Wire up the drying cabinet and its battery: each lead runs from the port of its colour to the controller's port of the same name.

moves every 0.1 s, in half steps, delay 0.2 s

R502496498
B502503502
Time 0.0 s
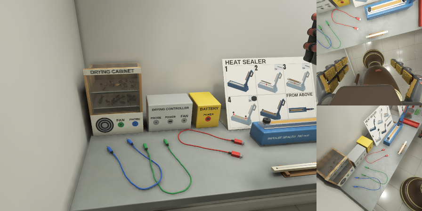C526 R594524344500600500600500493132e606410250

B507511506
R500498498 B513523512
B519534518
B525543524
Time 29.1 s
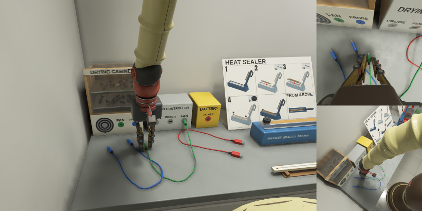C526 R491609395495599515596501527018e517451335

R503498488
R503496488
R505496489
R504496491
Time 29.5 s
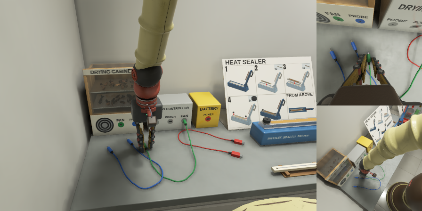C526 R491609394495599515596501527018e517451335

R504498491
R504498493
R503500495
R503502495
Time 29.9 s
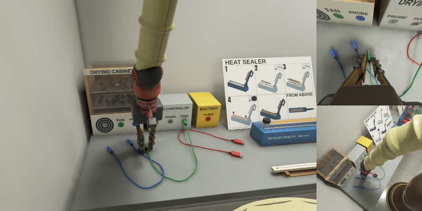C526 R492609393495599515596501527018e517450334

hold
R502496499
hold
hold
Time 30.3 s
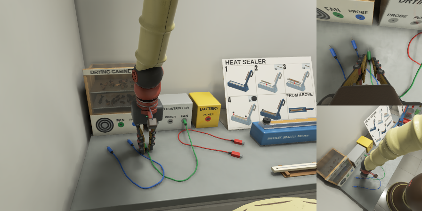C526 R492609392495599515596501527018e517450334

hold
hold
hold
R502498499500500500482
R501498496
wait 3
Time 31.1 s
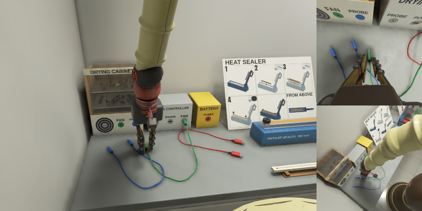C526 R492609392495599515596501527018e517450334

hold
hold
hold
hold
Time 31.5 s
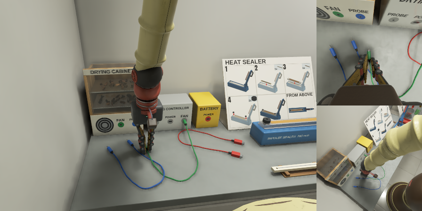C526 R492609392495599515596501527010e517450334

hold
hold
hold
hold
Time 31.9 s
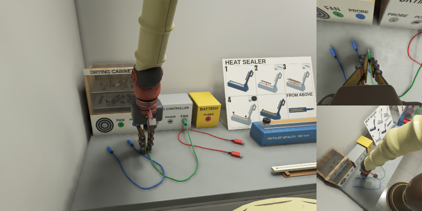C526 R492609392495599515596501527009e517450334

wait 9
R502496499500500500514
R502496499500500500506
hold
hold
hold
hold
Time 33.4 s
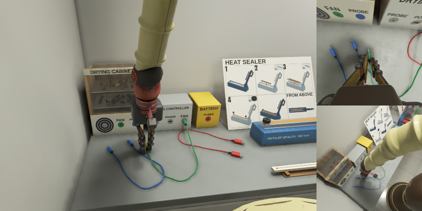C526 R492609392495599515596500527013e517450334

R500498498
hold
hold
hold
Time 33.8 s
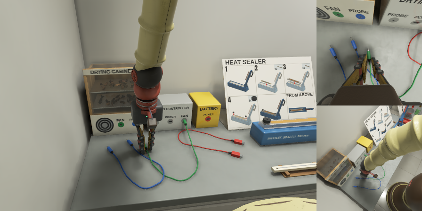C526 R491609392495599515596500527015e517450334

hold
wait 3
R502498499
hold
R502500500
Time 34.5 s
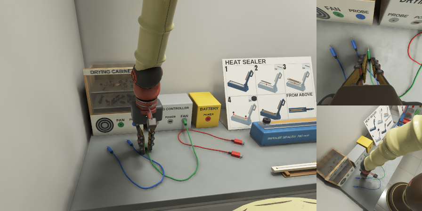C526 R491609392495599515596500527015e517450334

hold
hold
R502500499
R502500499502500500500
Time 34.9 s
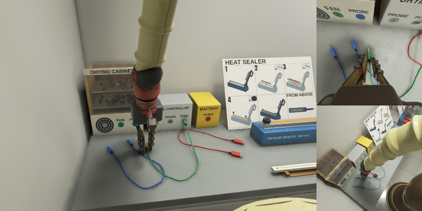C526 R491610392495599515596501527015e517451334

R502496499500500500500
R502496499500500500500
hold
hold
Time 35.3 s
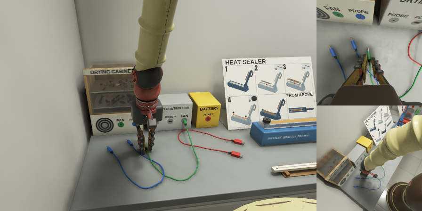C526 R491609392495599515596501527015e517451334

hold
hold
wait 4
R504498501
hold
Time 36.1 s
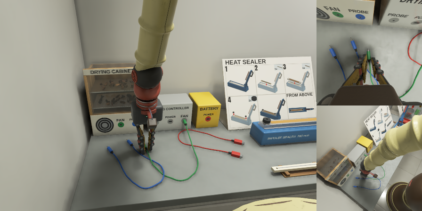C526 R491610393495599515596501527015e517451334

R504496501
R504496501
hold
R502498499498500500500
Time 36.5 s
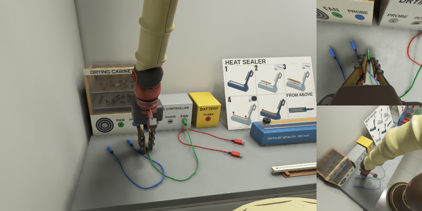C526 R492610393495599515596501527015e517451334

R502498499
hold
R504498499
R502500499
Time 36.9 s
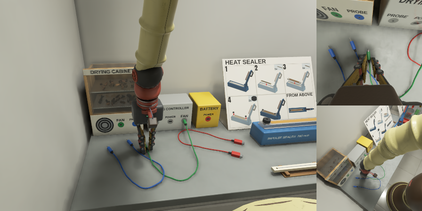C526 R492610393496599514596500527015e517451335

R502500499
hold
R502502499
hold
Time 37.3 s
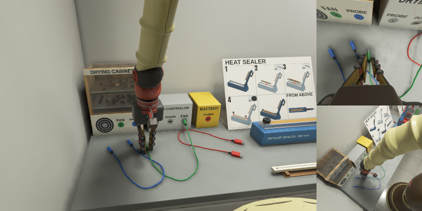C526 R492610393496599514596501527015e517451335

R502496499
hold
hold
hold
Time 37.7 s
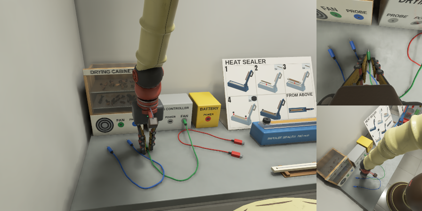C526 R492610393496599513596501527015e517451335

hold
hold
R502498499500500500485
hold
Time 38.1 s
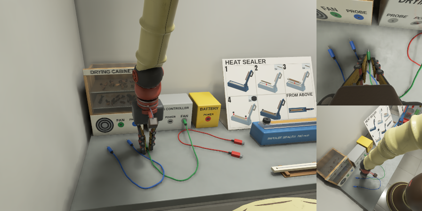C526 R492610393496599514596501527015e517451335

hold
hold
hold
hold
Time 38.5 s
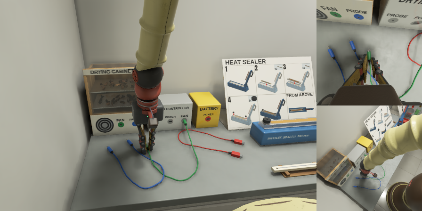C526 R492610393496599513596501527012e517451335

hold
hold
hold
hold
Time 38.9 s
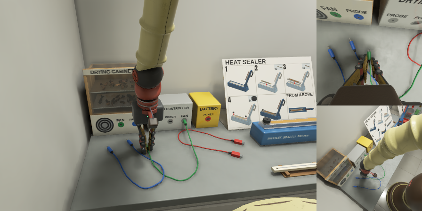C526 R492610393496599513596501527010e517451335

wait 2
R500486498
R500476500
R500468502
R500468502
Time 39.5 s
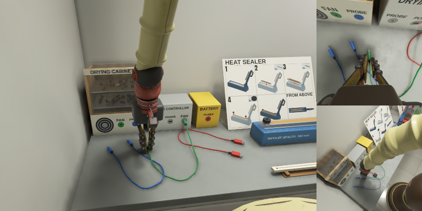C526 R492609393496599514596500527010e517451335

R495472503502502500500
R489480504502504500500
R483484504500506500500
R475484509500506500500
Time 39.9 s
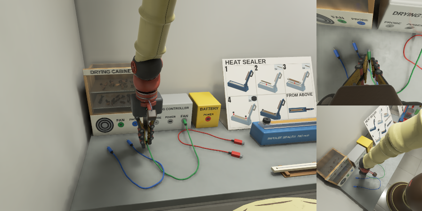C526 R491604394496599514596500526010e518447332

R467484509500506500500
R461486509502506500500
R454486512501506502500
R452488513501506502500
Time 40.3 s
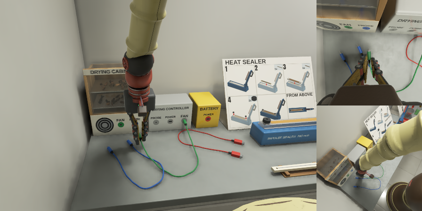C526 R485601396497599515598500522010e516447331

R453490516501506502500
R459496515500506500500
R468498515500506500500
R473496518
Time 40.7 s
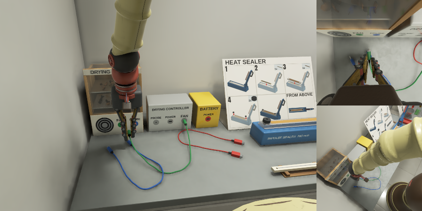C526 R475600399497599515598500518010e511449331

R478496515501504502500
R479496518501504502500
R486496515502504500500
R490496516
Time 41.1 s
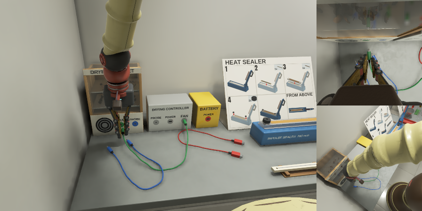C526 R469600403497599516599501515010e508452333

hold
R500496502
hold
hold
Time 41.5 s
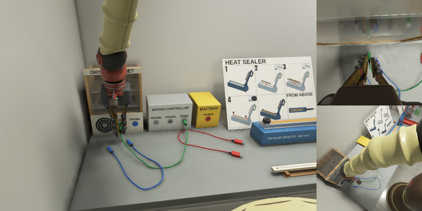C526 R467600405497599516599500513010e506453334

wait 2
R502498500
R501498502
hold
R501496502
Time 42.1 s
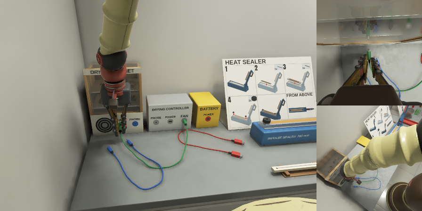C526 R467600406497599516599500514010e506454334

R501496502
R501496502
R501496502
R501496504
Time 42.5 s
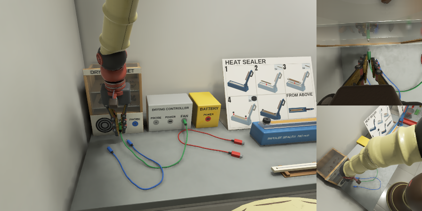C526 R467600406497599516599501513010e506454335

R501496504
R501496504
R501496502
R501496502
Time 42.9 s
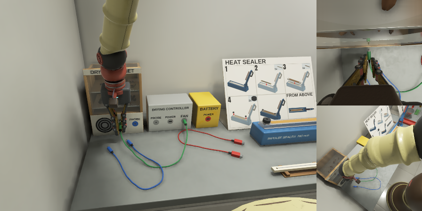C526 R467600407497599516599501513010e506454335

R501496504
R501496504
R501496504
R501496502
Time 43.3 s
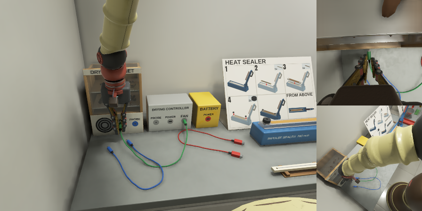C526 R466600409497599516599501513010e506455336

R501496504
R501496506
R502496499
hold
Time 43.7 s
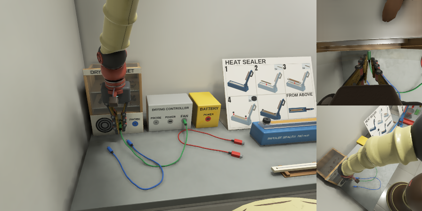C526 R466600409497599516599500514010e506455336

hold
hold
hold
hold
hold
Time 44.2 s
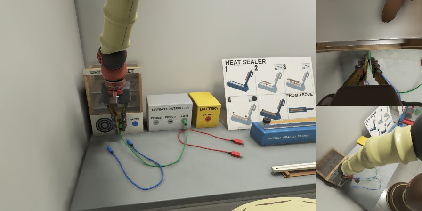C526 R466600409497599516599501514010e506455336

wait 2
R500496498
R500496500
hold
R502496500500500500500
R501496502
R501496504
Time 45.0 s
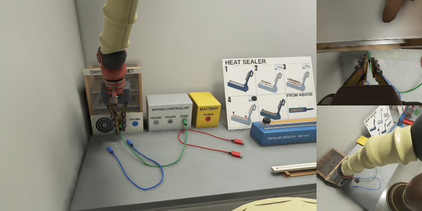C526 R466600409498599516599500513010e506455336

hold
R503496505
R503496507
R500496508
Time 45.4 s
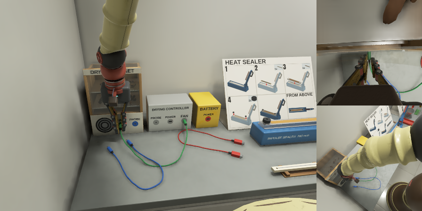C526 R466600409498599516599500513010e506456337

R500496508
R500496508
hold
R500496510
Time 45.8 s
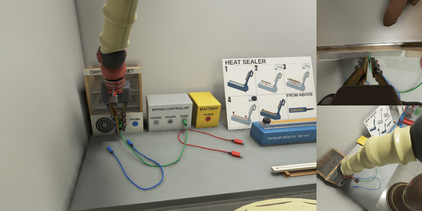C526 R466600410498599516599500514010e506456337

hold
hold
R500496508
hold
hold
